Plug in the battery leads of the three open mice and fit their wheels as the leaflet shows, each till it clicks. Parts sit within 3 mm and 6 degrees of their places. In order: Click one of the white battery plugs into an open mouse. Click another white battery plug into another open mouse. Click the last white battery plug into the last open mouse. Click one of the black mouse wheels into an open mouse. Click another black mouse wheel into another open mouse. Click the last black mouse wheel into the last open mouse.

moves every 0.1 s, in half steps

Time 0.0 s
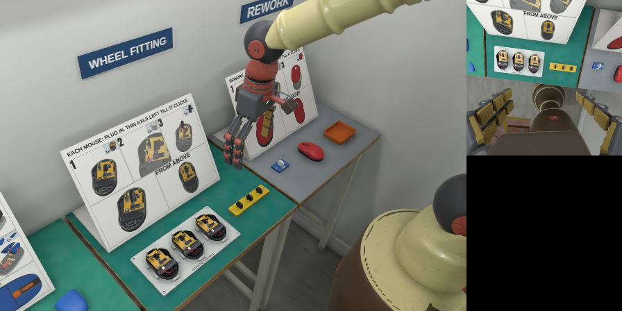C542 R520650424500600499557500582132e599525383

R504496502
B501505500
B503517500
B505534500
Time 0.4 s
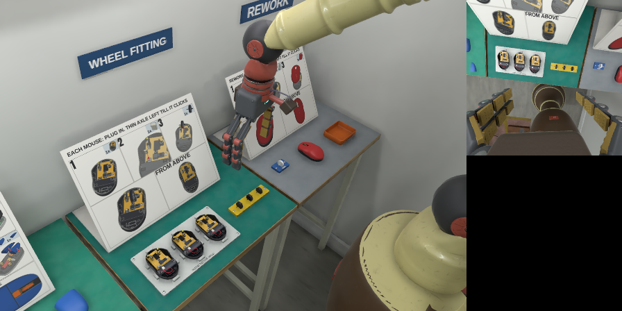C542 R519650423500600499557501582132e597525381

R495500491 B508548500
B509555501
B509554501
R506496502 B507546501
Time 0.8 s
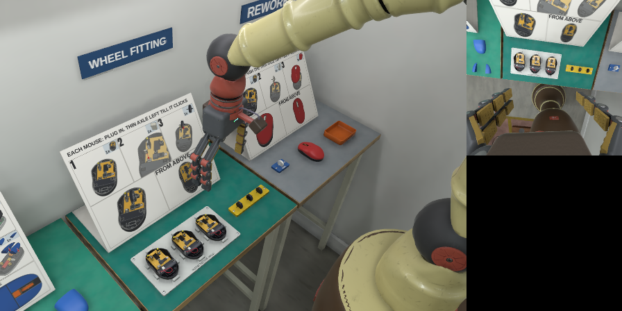C542 R502651405501600500557500582132e583525367

B505531500
B502514500
hold
hold
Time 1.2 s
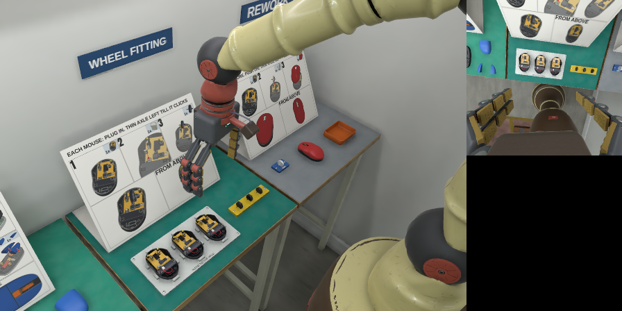C542 R500650403500600499557501582132e578525361

hold
hold
R489518489502502501460
R486542488503504503460
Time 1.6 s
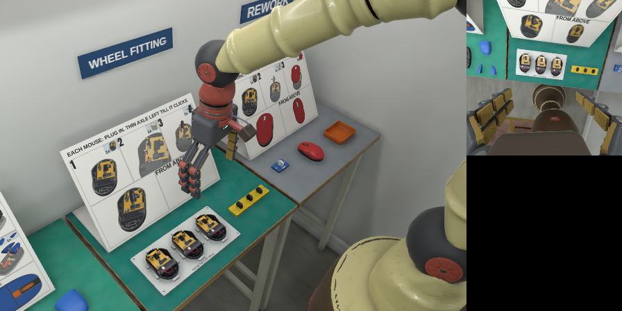C542 R498653401500600500558500582132e577525361

R480568481504506506460
R475582477507508509500
R471590471506510511460
R470592468506510511460
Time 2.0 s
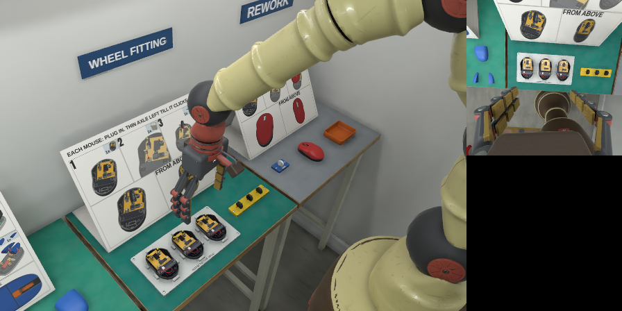C542 R492670396495600504563500578108e569529362

R470592468506508511460
R470596468509508510460
R468596468508510512460
R466594467506510511460
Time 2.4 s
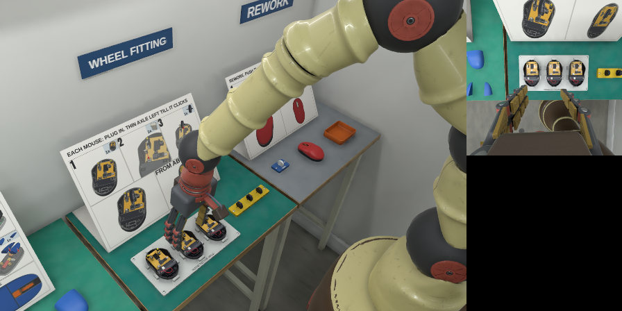C542 R485689390490599510568499573071e556537363

R464590466506508511460
R463586468505504509460
R467570469503502508460
R474548474502500505462
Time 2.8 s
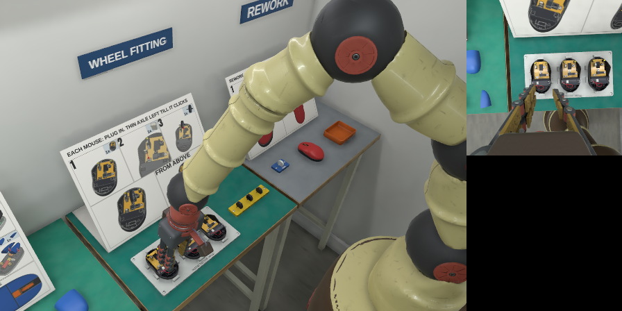C542 R478706384486598514570500571035e542547362

R485522483
R496506494
R502498501
hold
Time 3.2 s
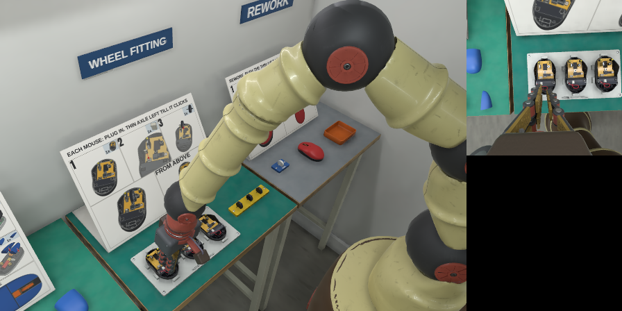C542 R476708382485598514570500572010e540550361

hold
hold
hold
R504494502
hold
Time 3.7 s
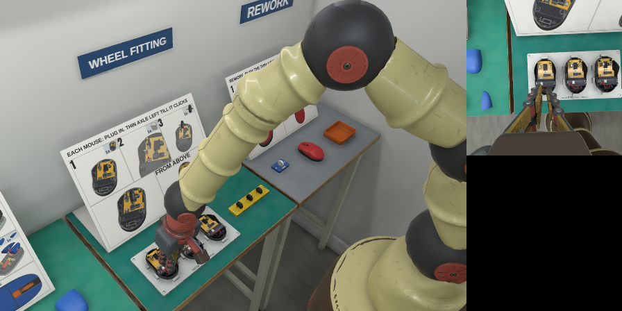C542 R476708383485598514570500572010e540550361

R504494502
hold
hold
R496512500
R488526504
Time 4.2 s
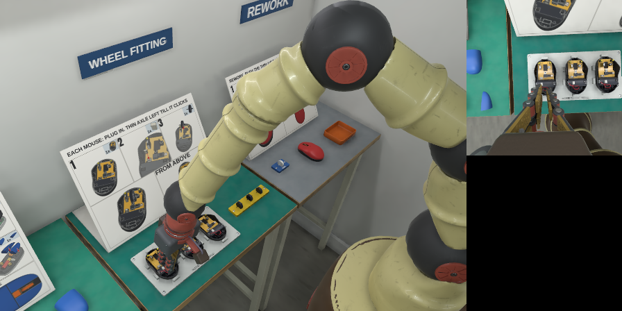C542 R475709383485598514570500571010e540550361

R484536507
R484530508
R491518505
hold
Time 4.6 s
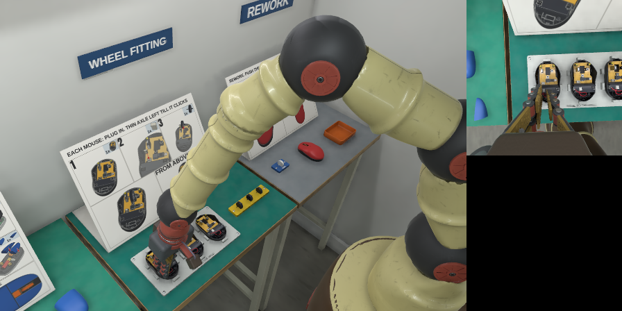C542 R472715384486598514570500571010e534556363

hold
hold
hold
R502502501
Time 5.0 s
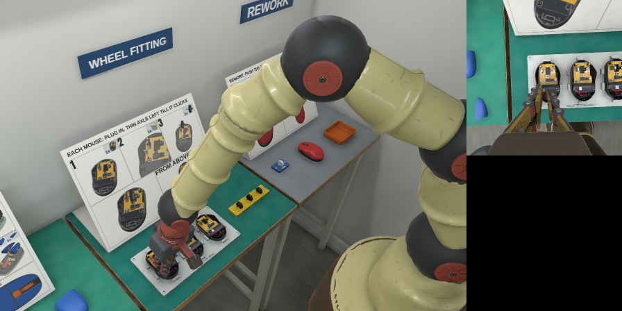C542 R472715384485598514570500572010e534556363

R503504499
R504504500
R504502500
hold
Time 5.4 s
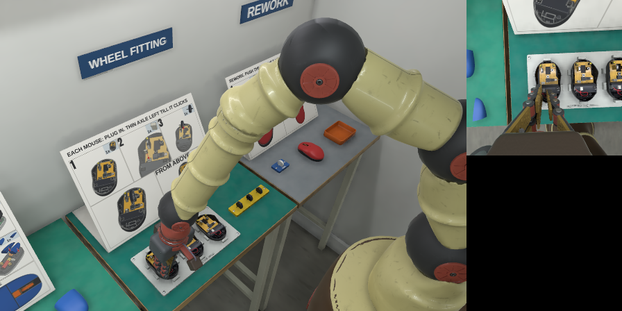C542 R473716384485598514570500571010e534557363

R502500501
hold
R502498501500500500495
R504498502500500500495
R504498502500500500495
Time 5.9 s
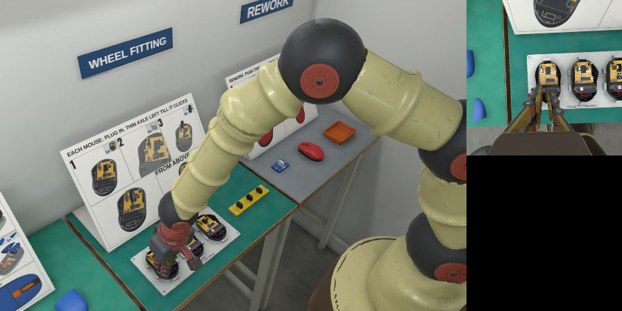C542 R473716384485598514570501572010e534557363

hold
hold
hold
hold
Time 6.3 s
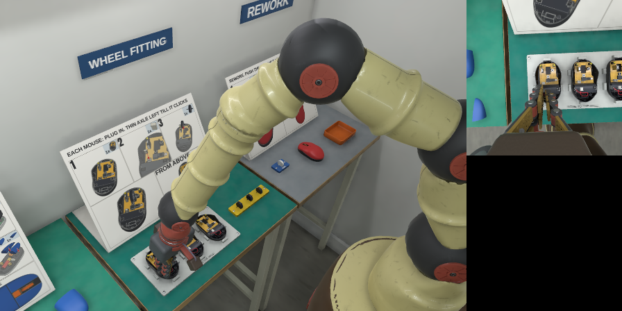C542 R473716384485598514570501571004e534557363

hold
hold
hold
hold
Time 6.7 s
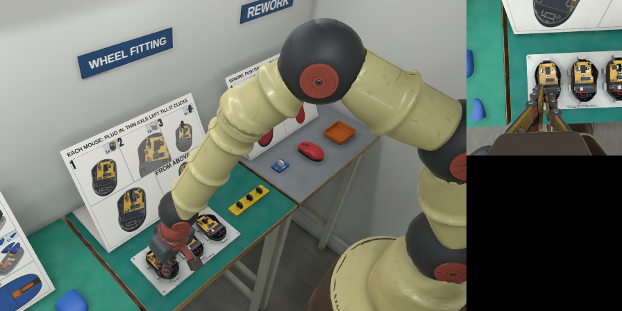C542 R473717384485598514570500571003e534557363

hold
hold
hold
hold
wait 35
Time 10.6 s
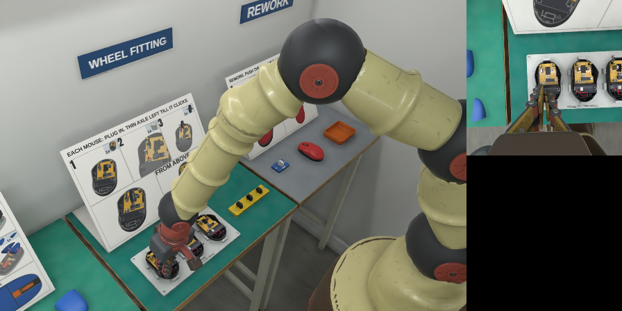C542 R473716384485598514570500571002e534557363

R501494503495500496500
R498488506488500487500
R495488507479500478500
R493492506474500474500
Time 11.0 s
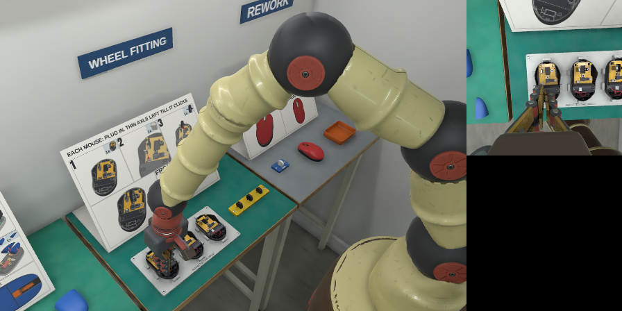C542 R472715385495600504570500571002e530556366

R493498506474500474500
R493498506474500474500
R495498507474500474500
R494498509474500474500
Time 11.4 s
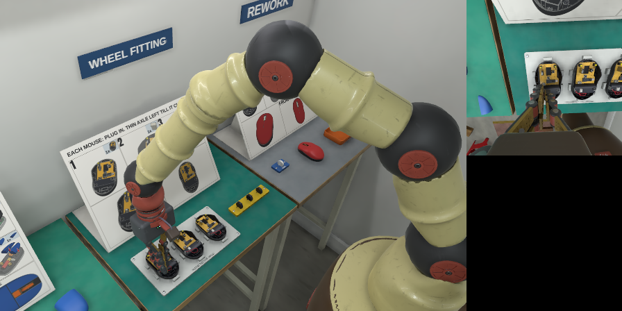C542 R470715386513598487570500571002e524563374

R494498509474500474500
R495498507474500474500
R495500507474500474500
R496504505474500474500
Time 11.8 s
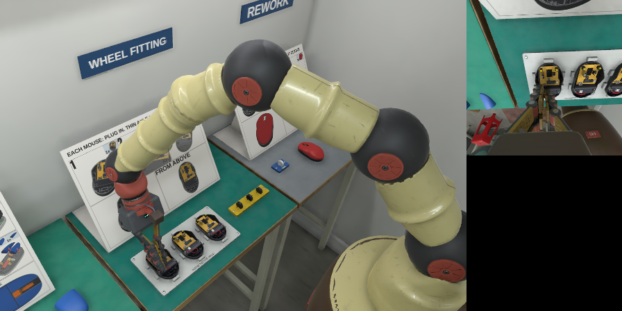C542 R469715387531590470570500572002e516574381

R498504506480500479500
R500502504489502489500
R504500502497500497504
hold
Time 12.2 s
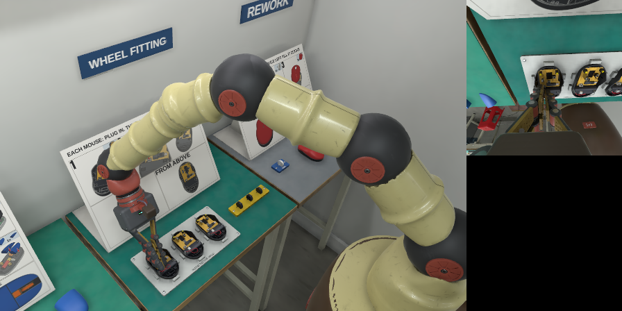C542 R468716388537585463570500571002e512582385

R505494498506500507500
R505490498515500517500
R506486496521500523500
R509488493524500525500
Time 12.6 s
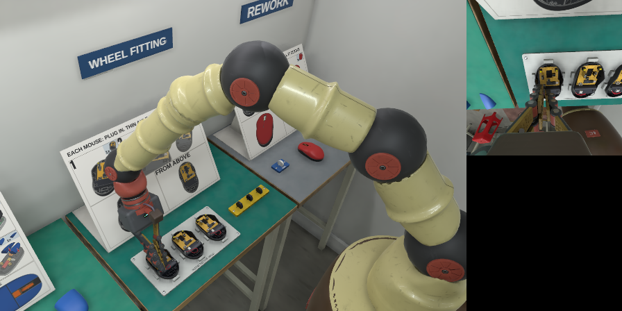C542 R469715387527592472570501572007e516574382

R509492493524500525500
R507496494524500525500
R504498495520500521500
hold
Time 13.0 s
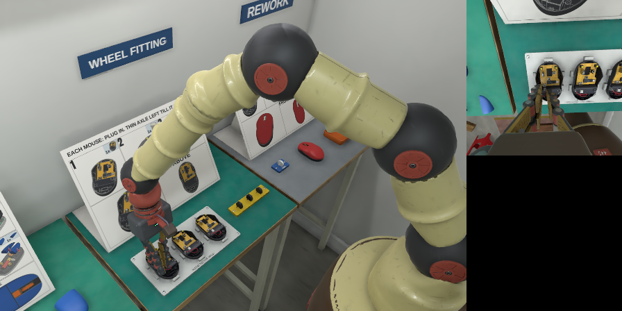C542 R470715386512598487570501572010e523564375

hold
R502498501500500500500
hold
R504496500
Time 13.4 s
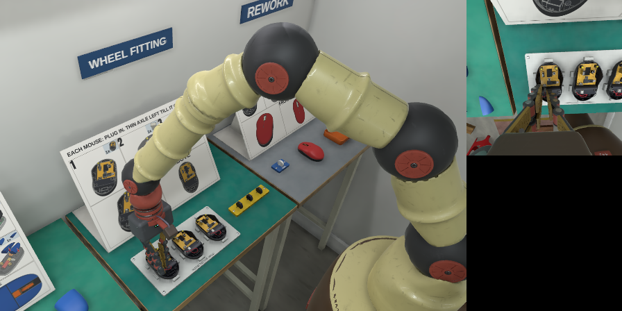C542 R469716386512598487570501571010e523564374

hold
hold
R504496500
hold
hold
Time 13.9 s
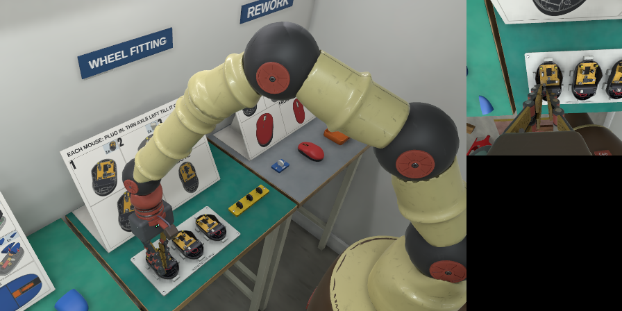C542 R470715386512598487570501571010e523563374

hold
R506496500502500501500
R509496499504500502500
R509500499
R504502500501500503500
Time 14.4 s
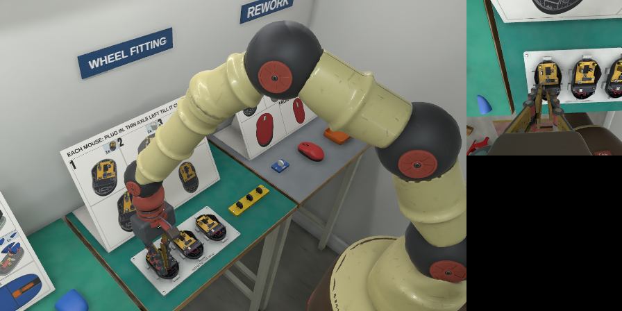C542 R471715386512599489570500572010e524563374

hold
hold
hold
hold
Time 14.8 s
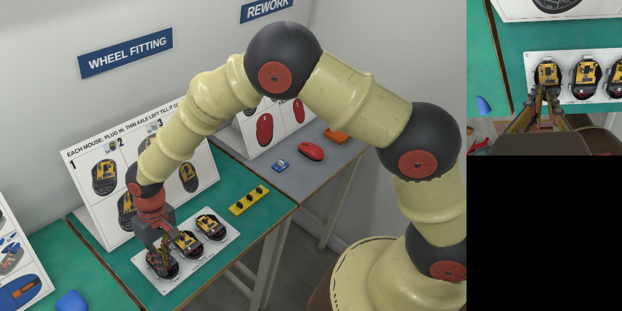C542 R471716386511599489570500571010e524563374

hold
R502498501
hold
hold
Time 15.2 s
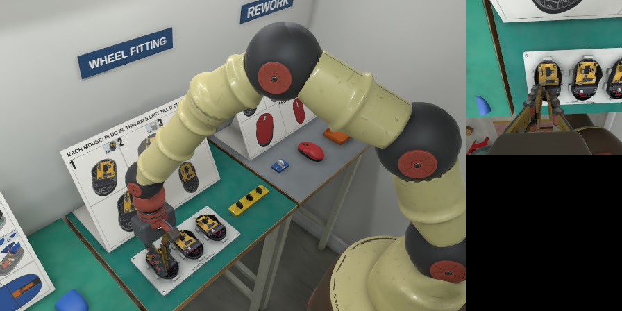C542 R471716386511599489570500572010e524563374

hold
hold
hold
R503498499500500500495
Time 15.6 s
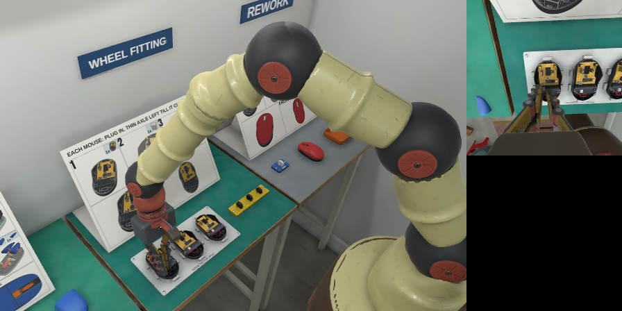C542 R471716386511599489570500572010e524563374

R503498499500500500495
R502496501500500500495
R502496501
hold
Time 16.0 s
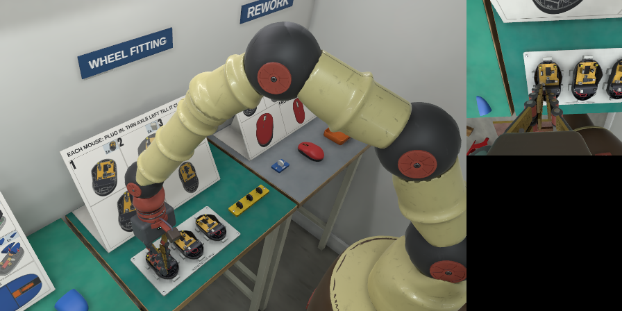C542 R471716386511599489570500572006e524563374

hold
R502496501498500499500
R501490503494500493500
R500486506488502487500
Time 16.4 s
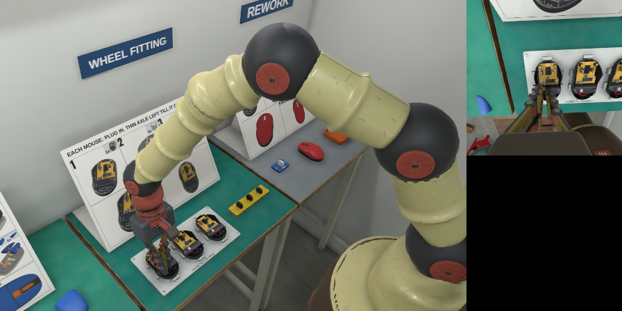C542 R470715386514598486570500571006e523564374

R495486507482500482500
R495494507479500478500
R495498507477498478500
R497502507477498478500
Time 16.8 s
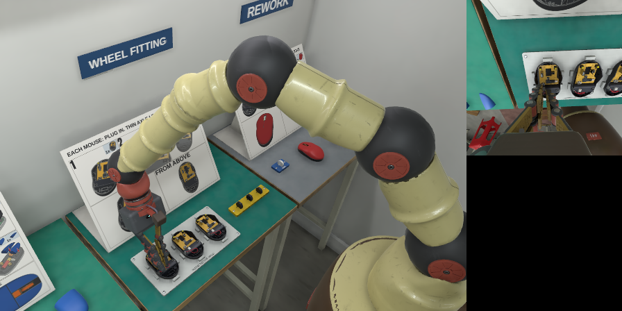C542 R469715387528592472570500572006e518571380

R498500506477498478500
R498500506479500478500
R498498504486500486500
hold
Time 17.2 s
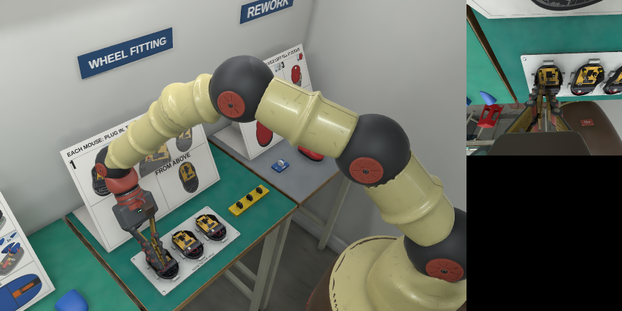C542 R468715388539584462569500572006e512583385

hold
hold
hold
R502500501
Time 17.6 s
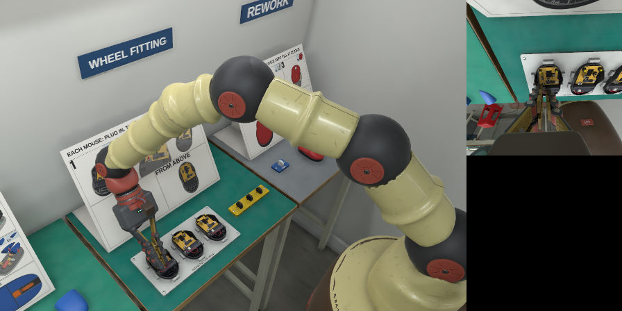C542 R468715388539584462569500572006e512583385

R500500500
R500500500
hold
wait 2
R505496498
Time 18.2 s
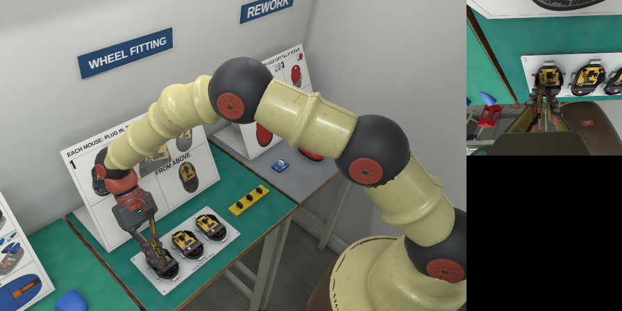C542 R468716388539584462569500572006e511584385

R509496495
R509496493
R509498495500500500504
hold
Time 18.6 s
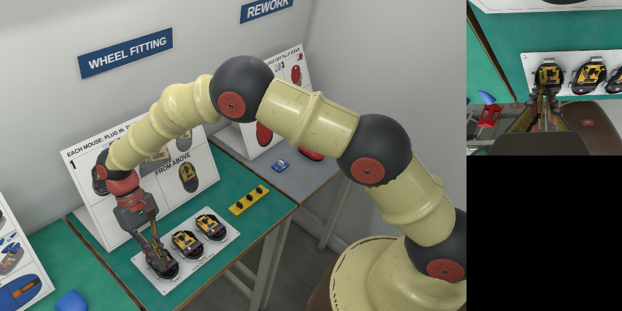C542 R469716387539584462569500572006e512583385

R504498500501500503500
R504492500509500510500
R505488498520500521500
R506486496525500528500
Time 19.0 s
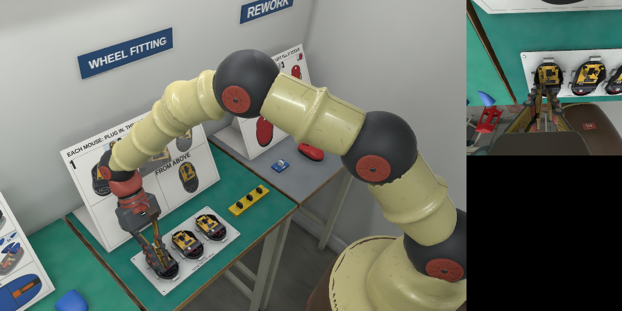C542 R469715387534588467569500572010e515577383

R508492497527500528500
R507498499527500528500
R505500498524500527500
R505498498517500518500
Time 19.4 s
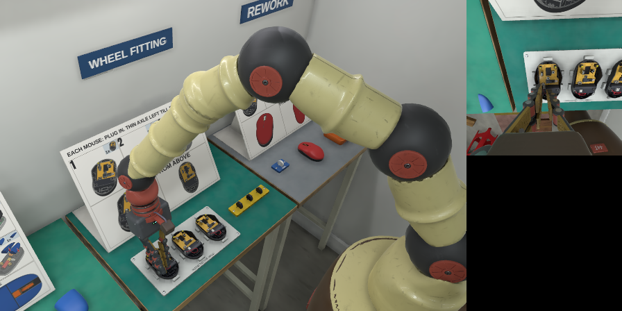C542 R470715386515598484569501572010e522565375

hold
hold
hold
R501502503492500493500
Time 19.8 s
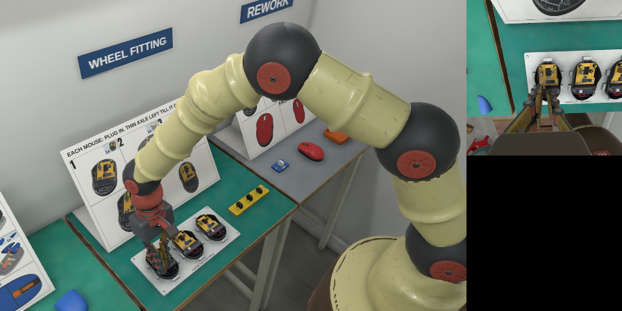C542 R470715386513598488569500572010e523563374

R500504504486500486500
R498506504487500488500
hold
R504496500498500499500
